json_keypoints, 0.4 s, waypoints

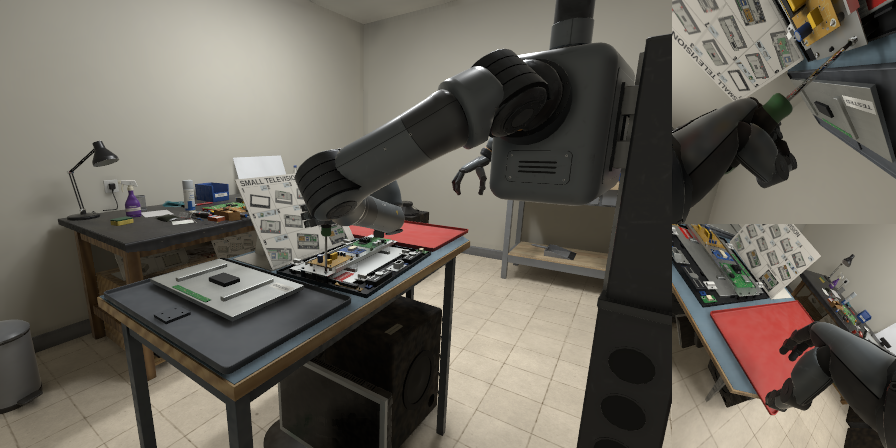R 446 -534 185, 0 0 -100, 86 51 0, 63, tips 16 7 123, 27 86 125, 6 86 125, -16 86 121. L 532 240 180, 22 97 -14, -95 24 19, 0, tips 24 -35 94, 25 -43 69, 6 -39 67, -14 -47 58. Base. Camera -131 809 370, 67 -71 -22, -73 -69 -1
{"right": {"points": [445.7, -534.2, 305.1, 410.4, -554.9, 185.0, 481.2, -512.6, 185.2], "thumb": [16.5, 7.1, 123.4], "index": [27.1, 86.0, 124.7], "middle": [5.6, 86.2, 124.8], "ring": [-16.1, 86.0, 121.2]}, "left": {"points": [505.5, 124.3, 196.9, 522.1, 242.5, 181.4, 541.1, 237.7, 177.7], "thumb": [24.0, -35.1, 93.9], "index": [24.7, -43.0, 68.5], "middle": [5.6, -39.5, 67.5], "ring": [-13.9, -47.2, 58.4]}, "base": [0.0, 0.0, 0.000]}

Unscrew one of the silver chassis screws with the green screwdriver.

{"right": {"points": [447.2, -535.8, 303.8, 411.9, -556.3, 183.7, 482.3, -514.2, 183.9], "thumb": [16.7, 7.7, 123.4], "index": [27.3, 85.3, 124.7], "middle": [5.6, 86.8, 124.6], "ring": [-16.3, 86.0, 121.2]}, "left": {"points": [517.9, 127.7, 194.5, 521.4, 247.1, 179.4, 541.1, 244.5, 176.6], "thumb": [22.7, -36.1, 93.7], "index": [24.4, -40.9, 66.2], "middle": [5.6, -39.9, 59.5], "ring": [-13.8, -40.6, 54.9]}, "base": [0.1, 0.0, -0.001]}
